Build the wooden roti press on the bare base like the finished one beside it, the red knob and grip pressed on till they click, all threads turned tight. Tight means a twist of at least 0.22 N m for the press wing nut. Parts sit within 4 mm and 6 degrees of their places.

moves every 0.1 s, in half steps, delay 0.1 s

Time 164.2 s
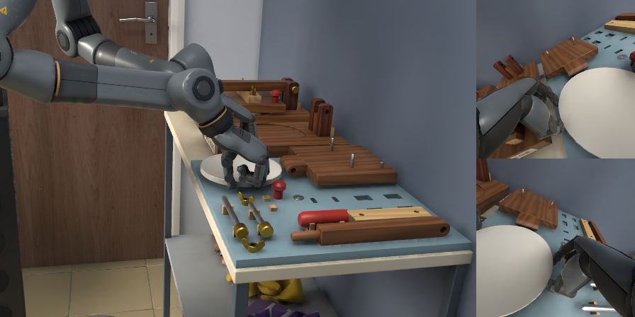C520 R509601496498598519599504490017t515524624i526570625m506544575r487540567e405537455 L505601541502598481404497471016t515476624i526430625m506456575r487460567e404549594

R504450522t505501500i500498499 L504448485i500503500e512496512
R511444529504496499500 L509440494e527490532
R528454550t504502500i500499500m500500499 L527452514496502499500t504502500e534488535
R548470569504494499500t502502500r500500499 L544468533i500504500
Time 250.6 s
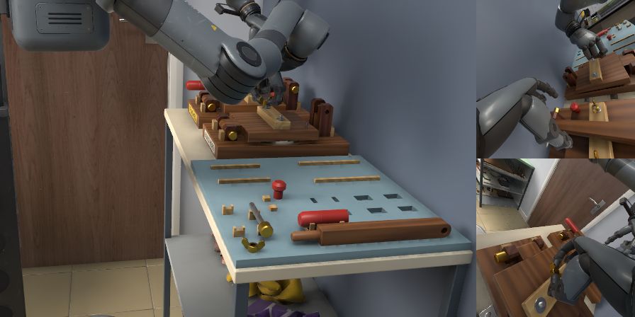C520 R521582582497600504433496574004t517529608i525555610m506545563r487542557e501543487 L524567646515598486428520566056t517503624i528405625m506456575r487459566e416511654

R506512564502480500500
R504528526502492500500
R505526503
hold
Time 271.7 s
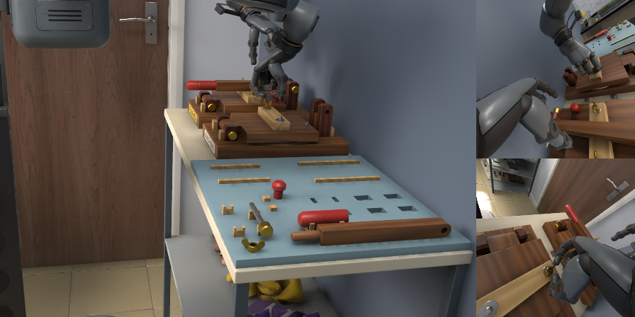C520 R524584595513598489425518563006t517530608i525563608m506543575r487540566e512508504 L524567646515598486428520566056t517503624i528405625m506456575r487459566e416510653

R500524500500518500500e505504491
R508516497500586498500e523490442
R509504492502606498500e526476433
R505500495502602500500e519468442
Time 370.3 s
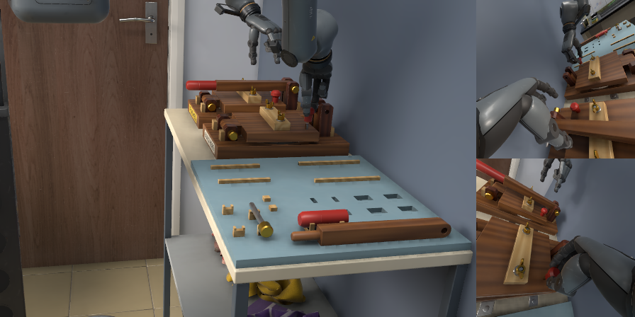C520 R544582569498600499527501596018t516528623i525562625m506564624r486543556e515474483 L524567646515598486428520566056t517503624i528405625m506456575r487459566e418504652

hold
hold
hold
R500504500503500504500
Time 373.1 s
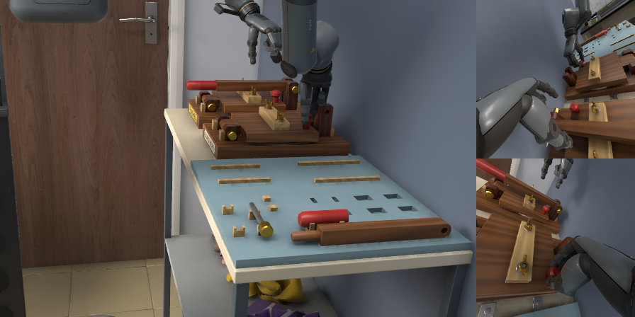C520 R543587569495600502527500596017t517529623i525562625m506563624r486543556e516480483 L524566645515598486428520566056t517503624i528405625m506456575r487459566e418504652

R503530495t505541479
R503532495
R503532495
hold
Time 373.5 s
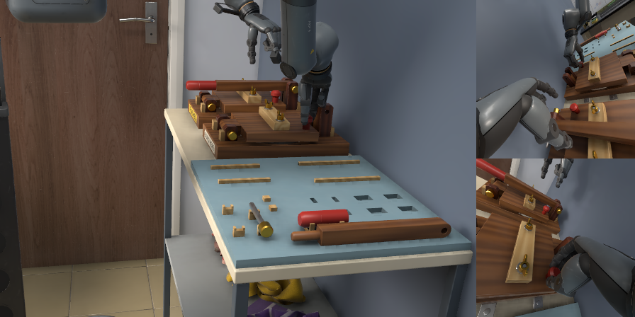C520 R543588569495600502527499596017t517528623i525562625m506563623r486543556e516481483 L523566645515598486428521566056t517503624i528405625m506456575r487459566e418504652

hold
R501524496
R502516498
R500508500
R500500502
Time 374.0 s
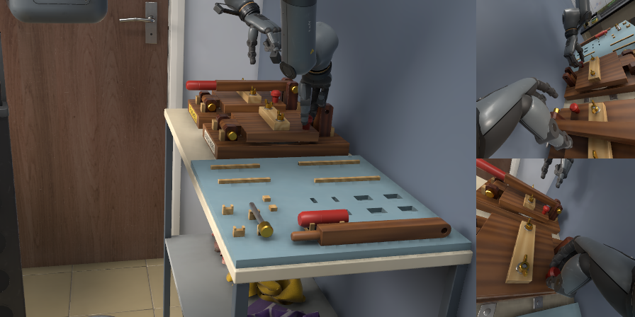C520 R543588570495600502527499596017t517528623i525561624m506563623r486543556e516481483 L524566645515598486428520566056t517503624i528405625m506456575r487459566e418504652

R501498504
R501496504
R501492504t504536485i498481493m500484493
R499490506t504533487i499483494m500485494
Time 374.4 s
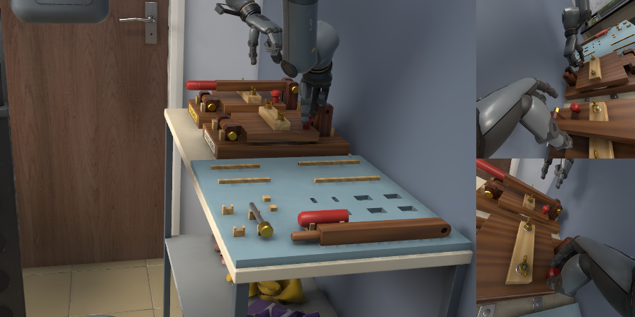C520 R543588570495600501527500596018t517528623i525561625m506563624r486543556e516479484 L524567646515598486428520566056t517503624i528405625m506456575r487459566e418504652

Rt505537484i498481492m500483492
Rt506540481i498478491m500481491
Rt506542479i498477490m500480490
hold
hold
Rt507542480
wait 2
R497498496
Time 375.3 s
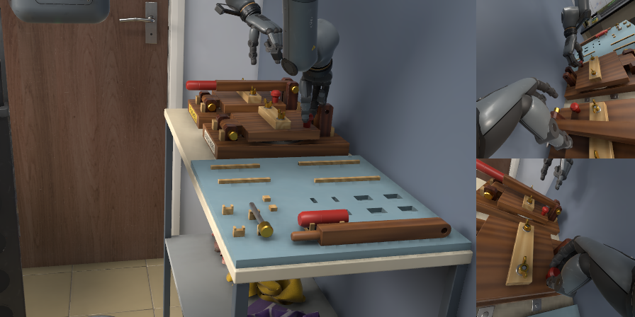C520 R544587571495600501527500596018t516528623i525561625m506563624r486543556e516479485 L524567646515598486428520566056t517503624i528405625m506456575r487459566e418504652

R497500494
R497502494
hold
hold
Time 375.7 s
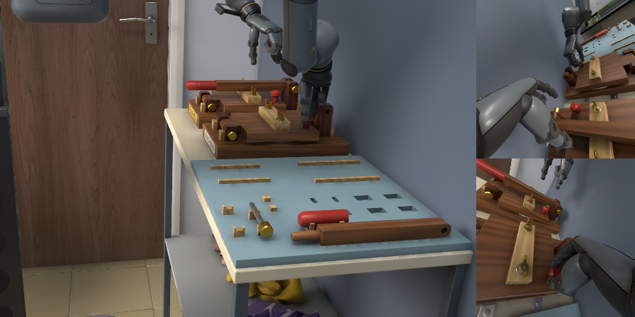C520 R543587570495600501527500596018t517528623i525562625m506563624r486543556e516479484 L524567646515598486428520566056t517503624i528405625m506456575r487459566e418504652

hold
Rt503523493i499488496m500489496
R498496500t501500500i500499500m500499500
Rt500499500i500501500m500501500
Rt500499500i500502500m500502500
Rt500500499i500502499m500502499
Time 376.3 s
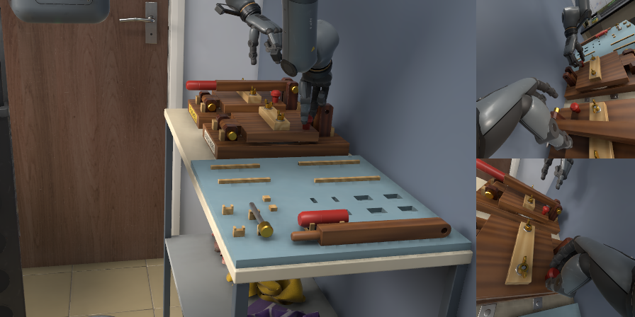C520 R543587570495600501527500596022t517525624i525563625m506565624r486543556e516479484 L524567646515598486428520566056t517503624i528405625m506456575r487459566e418504652

Rt500499500i500503500m500502500
Rt500494499i501509500m500509500r500499504
Rt500494500i501509500r500499505
Rt500496500m500505500r500499505
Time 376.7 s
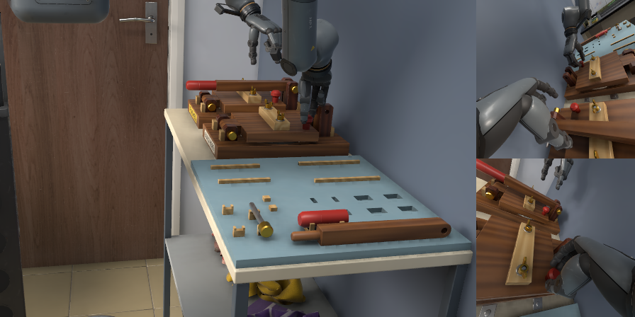C520 R543587570495600501527500596031t517522623i525569625m506570624r487542558e516479484 L524567646515598486428520566056t517503624i528405625m506456575r487459566e418504652

R500496500t500500501r500499506
R500480500r500499505
R501462496t500501500r500499504
R508454472500498500500
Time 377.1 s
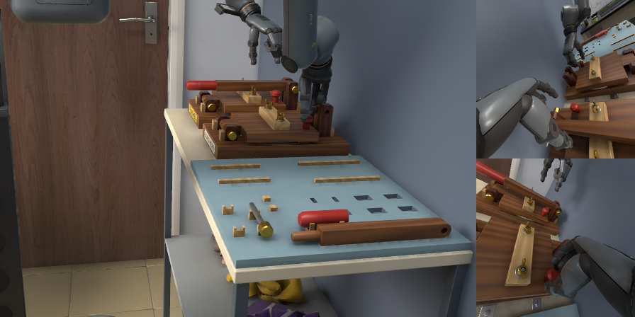C520 R543584570495600501527500596037t517520624i526573625m506573624r487541565e516477484 L524567646515598486428520566056t517503624i528405625m506456575r487459566e418504652

R513460445498492500500t500499500i500501500m500501500r500500501
R520476414496488501500t500499500
R525492391496486499500
R528502382496484499500e490484453
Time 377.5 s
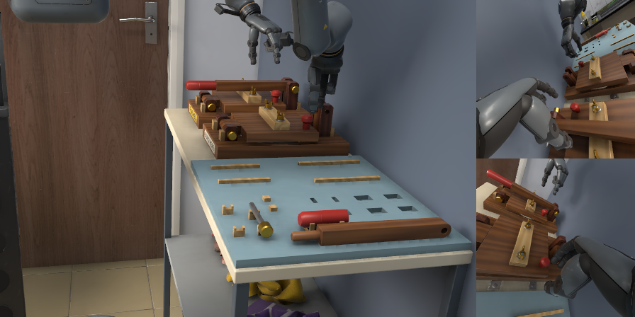C520 R547577556495600499521502598038t517520624i526574625m506574624r487540566e514466480 L524567646515598486428520566056t517503624i528405625m506456575r487459566e418504652

R529506382496484501500e491502443
R527508380494484501500e489512435
R527508378494484501500e488516437
R527504380494484499500e486522437
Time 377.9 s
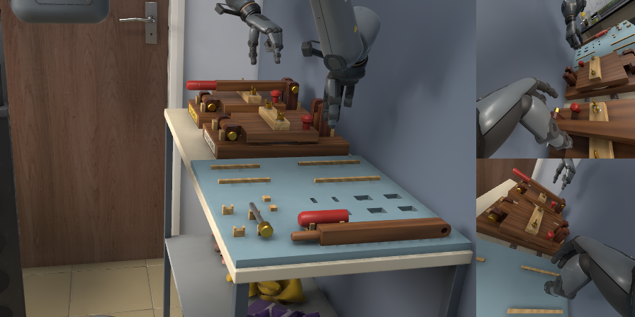C520 R553578530496600496509504600038t517519624i526574625m506574624r487540566e511465467 L524566646515598486428520566056t517503624i528405625m506456575r487459566e418504652

R526504382494484499500e481528434
R526506382494484501500e480534438
R528506382496484501500e481540444
R528504382496484501500e480544449
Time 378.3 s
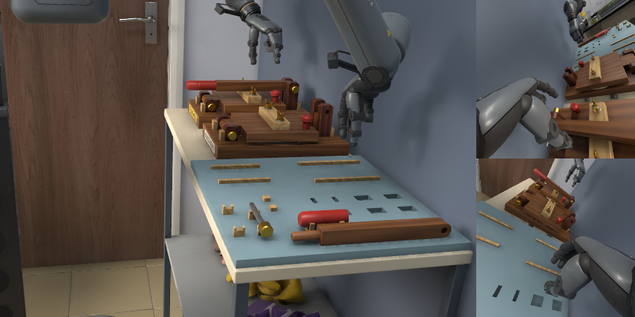C520 R558579504497600492497508600038t517519624i526574625m506574624r487540566e507471453 L524567646515598486428520566056t517503624i528405625m506456575r487459566e418504652

R528504382494484499500e481546457
R528506382494484499500e485542470
R526504384496486499500
R524502395496486499500
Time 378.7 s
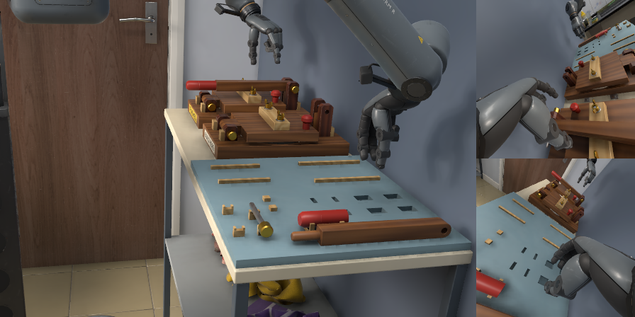C520 R565580478499599489485511598038t517519624i526574625m506574624r487540566e503480443 L524567646515598486428520566056t517503624i528405625m506456575r487459566e418504652

R521502407496488499500
R517502430496490501500
R512502451496492501500
R508500474
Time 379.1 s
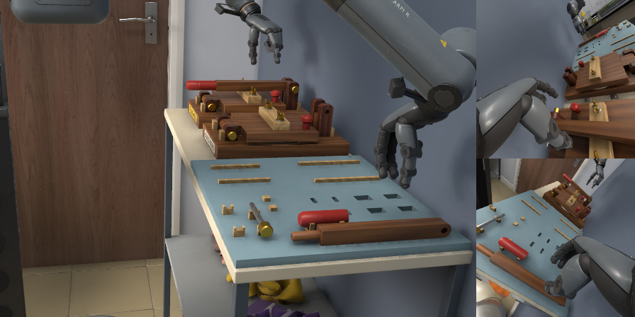C520 R569581460500599487477513596038t517519624i526574625m506574624r487540566e503486443 L524566646515598486428520566056t517503624i528405625m506456575r487459566e418504652

hold
hold
hold
R500502500 L500498500
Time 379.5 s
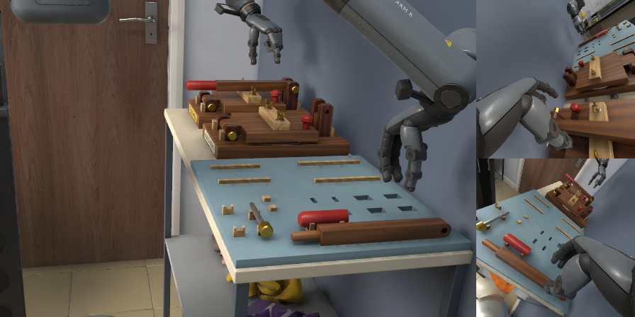C520 R569581458500599486476513596038t517519624i526574625m506574624r487540566e504487444 L524567646515598486428520566056t517503624i528405625m506456575r487459566e418504652

R500510500e500506500 Le498504502
R500518500e502516502 L500498500
R500526500e500524500 Le494514503
R500530500e500530498 Le495520505
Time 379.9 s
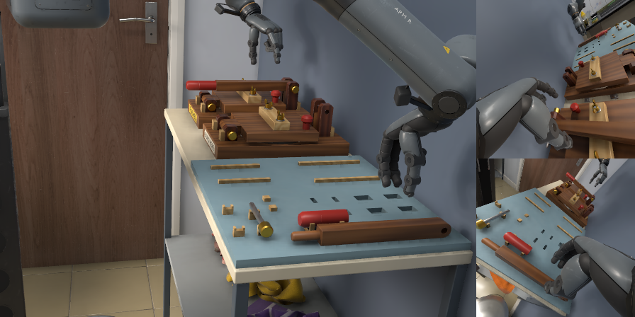C520 R569583458500599486476514596038t517519624i526574625m506574624r487540566e504489444 L524566646515598486428520566056t517503624i528405625m506456575r487459566e417504652

R498534500e500536498 Le493522505
R500532500e500534498 Le495520505
R500532500e500532500 L500498500e496518503
R500528500e500528500 Le496516503
